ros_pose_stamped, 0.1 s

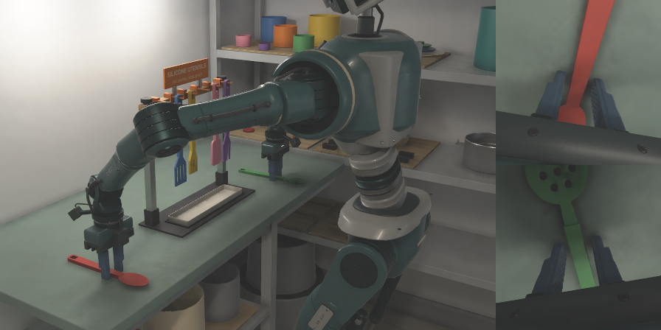R 434 -323 12, -1 -1 -100, -3 100 -1, 31. L 440 424 12, 1 0 -100, 1 -100 0, 31. Base. Camera -463 1265 694, 50 -80 -33, -84 -54 0
right_pose: {position: {x: 0.4337, y: -0.3226, z: 0.0124}, orientation: {x: 0.015, y: -1.000, z: 0.005, w: 0.006}}
right_gripper: {position: 0.0314}
left_pose: {position: {x: 0.4397, y: 0.4240, z: 0.0121}, orientation: {x: 1.000, y: 0.007, z: 0.004, w: 0.000}}
left_gripper: {position: 0.0313}
base: {forward: 0.0000, left: 0.0000, turn_left: 0.000}

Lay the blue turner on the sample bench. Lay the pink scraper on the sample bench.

right_pose: {position: {x: 0.4337, y: -0.3227, z: 0.0170}, orientation: {x: 0.015, y: -1.000, z: 0.005, w: 0.005}}
left_pose: {position: {x: 0.4397, y: 0.4240, z: 0.0166}, orientation: {x: 1.000, y: 0.007, z: 0.005, w: 0.001}}
base: {forward: 0.0000, left: -0.0001, turn_left: 0.000}
